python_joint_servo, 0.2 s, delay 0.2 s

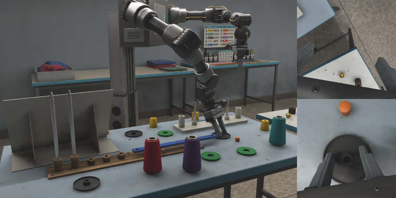R joints 65 27 -122 85 -36 -45 -18, 524 -263 20, 43 -15 -89, -33 -95 0, 45. L joints 91 31 -102 85 -78 2 144, 573 263 273, 0 0 -100, 0 100 0, 110. Torso joints 881. Camera 649 -1589 485, -34 91 -22, 94 35 -2
right.servo_j([1.136, 0.465, -2.127, 1.487, -0.636, -0.782, -0.320])
right.gripper.move(0.045)
left.servo_j([1.588, 0.533, -1.786, 1.476, -1.367, 0.034, 2.516])
left.gripper.move(0.110)
torso.move(0.881)

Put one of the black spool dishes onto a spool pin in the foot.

right.servo_j([1.134, 0.464, -2.125, 1.493, -0.640, -0.789, -0.315])
right.gripper.move(0.038)
